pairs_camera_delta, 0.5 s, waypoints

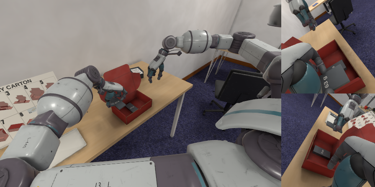R 99 -100 906, 0 78 62, -83 35 -44, 30, tips 22 23 153, 22 93 155, 9 54 93. L -138 56 773, 1 79 62, -71 44 -55, 25, tips 24 -26 134, 25 -88 135, 9 -55 80. Base. Camera 1480, -1 -78 -62

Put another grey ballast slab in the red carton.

R: position x=+0 y=+0 z=+0 rotation rx=+0.0 ry=+0.0 rz=+0.1 thumb thumb_x=+0 thumb_y=+1 thumb_z=+0 index index_x=+0 index_y=+0 index_z=+0 middle middle_x=+0 middle_y=+0 middle_z=-1 | L: position x=+76 y=-20 z=+79 rotation rx=+0.4 ry=+0.0 rz=+0.0 grip=-15 thumb thumb_x=+1 thumb_y=-6 thumb_z=-3 index index_x=+1 index_y=+7 index_z=-2 middle middle_x=+0 middle_y=+0 middle_z=+0 | base forward=+0 left=+0 turn_left=+0.0
